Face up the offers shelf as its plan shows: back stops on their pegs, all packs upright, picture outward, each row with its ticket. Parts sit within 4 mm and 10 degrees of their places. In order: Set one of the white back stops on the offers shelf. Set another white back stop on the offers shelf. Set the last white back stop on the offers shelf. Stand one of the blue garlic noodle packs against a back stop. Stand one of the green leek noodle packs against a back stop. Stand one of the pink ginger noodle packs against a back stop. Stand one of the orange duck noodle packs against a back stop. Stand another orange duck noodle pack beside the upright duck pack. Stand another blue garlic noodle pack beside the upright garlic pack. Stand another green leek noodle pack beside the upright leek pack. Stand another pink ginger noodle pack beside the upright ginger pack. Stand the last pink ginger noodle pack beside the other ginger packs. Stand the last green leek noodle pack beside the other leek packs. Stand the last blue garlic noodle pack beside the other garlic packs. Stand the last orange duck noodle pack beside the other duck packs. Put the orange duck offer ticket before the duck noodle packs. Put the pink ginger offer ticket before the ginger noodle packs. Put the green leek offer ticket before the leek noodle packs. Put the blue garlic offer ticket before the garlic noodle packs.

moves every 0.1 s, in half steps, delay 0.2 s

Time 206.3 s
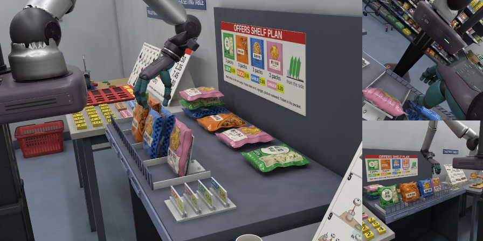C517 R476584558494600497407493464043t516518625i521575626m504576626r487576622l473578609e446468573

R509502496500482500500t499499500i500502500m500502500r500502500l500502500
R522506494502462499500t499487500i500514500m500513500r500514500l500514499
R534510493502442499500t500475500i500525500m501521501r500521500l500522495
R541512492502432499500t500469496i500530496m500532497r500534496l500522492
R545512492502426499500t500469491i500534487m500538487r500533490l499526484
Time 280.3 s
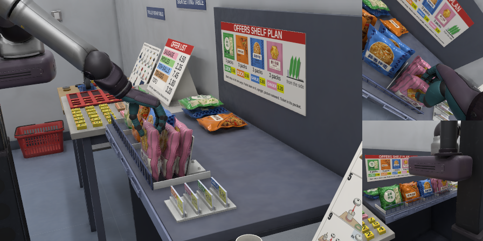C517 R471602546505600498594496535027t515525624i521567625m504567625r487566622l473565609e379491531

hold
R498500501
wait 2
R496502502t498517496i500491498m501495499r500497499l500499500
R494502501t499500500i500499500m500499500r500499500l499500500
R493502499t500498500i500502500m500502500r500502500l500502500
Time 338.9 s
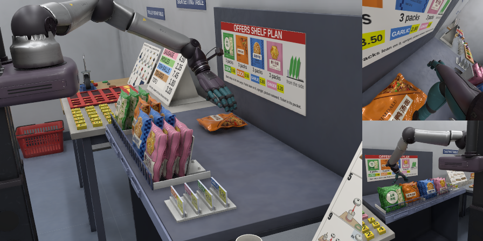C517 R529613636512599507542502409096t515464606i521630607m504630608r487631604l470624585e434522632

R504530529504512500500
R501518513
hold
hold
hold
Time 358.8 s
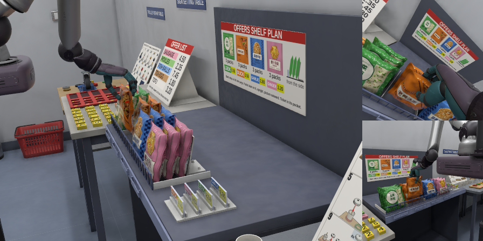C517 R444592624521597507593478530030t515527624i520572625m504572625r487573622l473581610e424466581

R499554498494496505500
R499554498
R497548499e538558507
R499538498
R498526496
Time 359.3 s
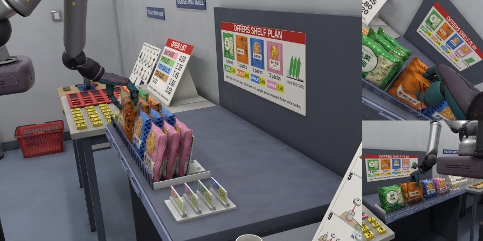C517 R444602624518598504592482533030t515527624i520572625m504572625r487573622l473581610e432475583

R499514498
hold
hold
hold
R497502497t500516495i500490498m500496499r500499500
Rt501500500i500499500m500499500r500499500
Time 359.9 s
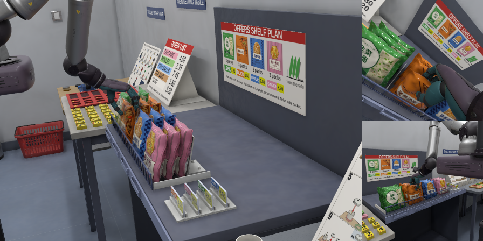C517 R444605623518598504593481533030t515527624i520572625m504573625r487573622l473581610e434479583

R494502496t500498500i500502500m500502500r500502500l500502500
R492500497t500496500i500504500m500504500r500504500l500504500
R495490498t500492500i500506500m500506500r500506500l501502500
R500478500t500491500i500505500m500506500r500503500l500501500
R505468502t500494500i501502500m500501500r501500500l500498500
R507462501t500498500i501498500m500498500l500495500
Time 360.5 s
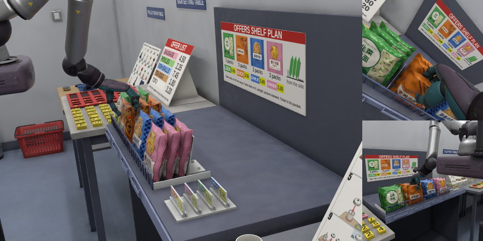C517 R444604623518598504593482533044t515519624i520578625m504579625r487578622l473584610e433478583

R506450499r500499500
R504436498
R500430500
R498434501
R497448499
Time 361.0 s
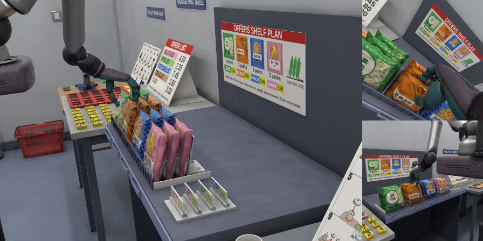C517 R445593624518598504593481533045t515517624i521576625m504577625r487577622l473579610e424465582

R500460500e458462491
R499476498
hold
hold
hold
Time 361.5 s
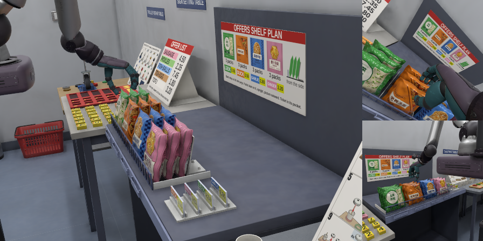C517 R445586624518598504593482533045t515517624i521576625m504577625r487577622l473579610e416457580

hold
B499498500
B496491500
B491481500
B485471501
B481463501
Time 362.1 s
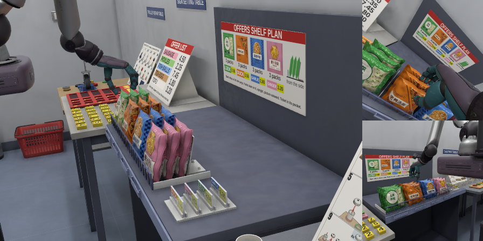C517 R445586621518598504593482533045t515517624i521576625m504577625r487577622l473579610e415457576

B477455501
B474449500
B472445500
B470442501
B469440501
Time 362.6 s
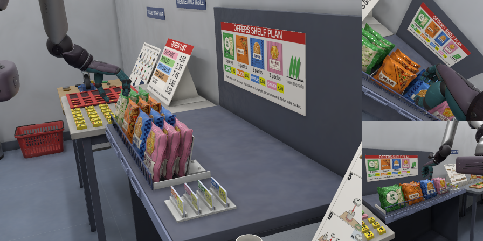C517 R440585592518598504592482533045t515517624i521576625m504577625r487577622l473579610e411457549

B470440501
B471443501
B472447501
B475452500
B479458500
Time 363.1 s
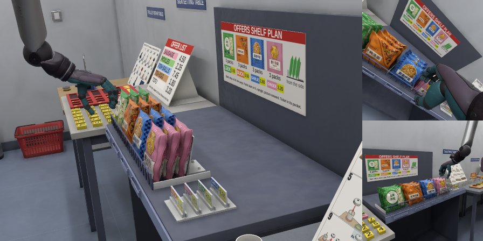C517 R434585558518598504592482534045t515517624i521576625m504577625r487577622l473579610e405457515

B483465501
B487474501
B492484500
B496494500
hold
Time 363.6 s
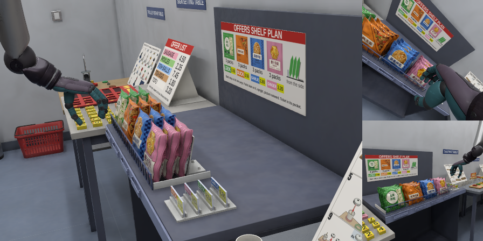C517 R431585539518598504592481534045t515517624i521576625m504577625r487577622l473579610e403457496

hold
hold
hold
hold
hold
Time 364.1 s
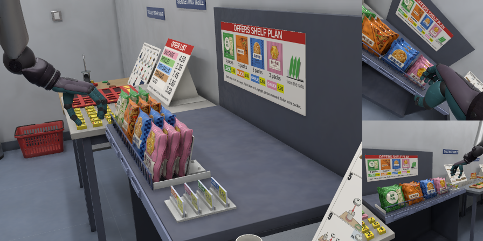C517 R431585539518598504592482534045t515517624i521576625m504577625r487577622l473579610e402457496

hold
R508490494500494515500t500505500i500494500m500495500r500493500l499496500
R521480484503488530500t500511500i500488500m500489500r500487500l499490500
R551480459504486538500t500511500i500488500m500489500r500487500l500490500
R579488433503486536500t500510500i500495500m500490500r500494500l500490500
R599508410504490522500t500502500i500496500m500496500r500497500
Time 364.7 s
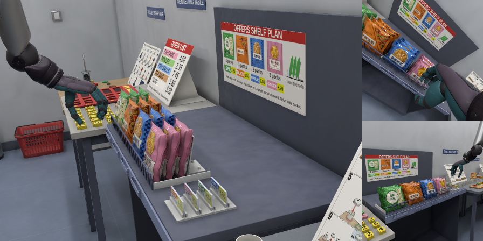C517 R433584538508600505592490537030t515524624i521568626m504570625r487568622l472572610e396453490

R609524401504494509500t500502500m500497500
R607538398505500496500t500501499i500497499m500499500
R603544399505504487500t501511497i499494498m500497499
R600550401503506479500t500503499i500497499m500499500
R599556404503508474500t501509498i500495499m500498499e526608380
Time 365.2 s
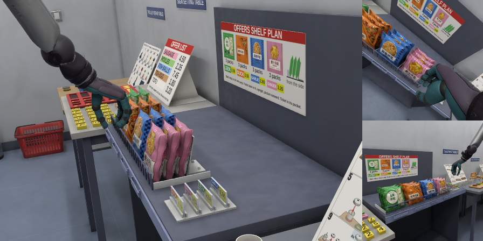C517 R454588520497600508591500542017t515530624i521562625m504562625r487563622l472565610e401462467

R598564406504510472500t499496502i500503501m500501501e522624382
R595568410505512469500t500502500i500501500m500499500
R584570419504512470500t499494502i500504501m500501501
R573568429503512472500
R556562445502510475500
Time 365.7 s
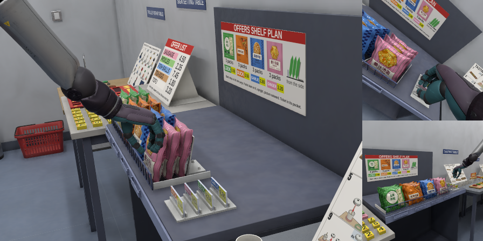C517 R476600501516598511591482536010t516535623i521560624m504561625r487563622l472565610e406487444

R545556459502508479500m500501500
R528546474501506484500
R516534486
R505520496
R500508500501502497500
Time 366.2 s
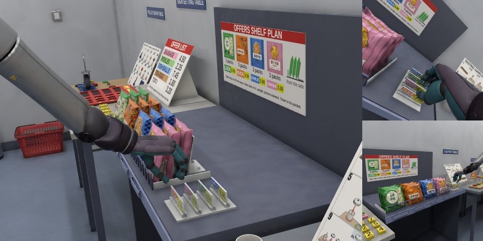C517 R487613490531595511590468530016t515531624i521562625m504562625r487563622l472565610e406507434

hold
hold
hold
hold
hold
R497498503
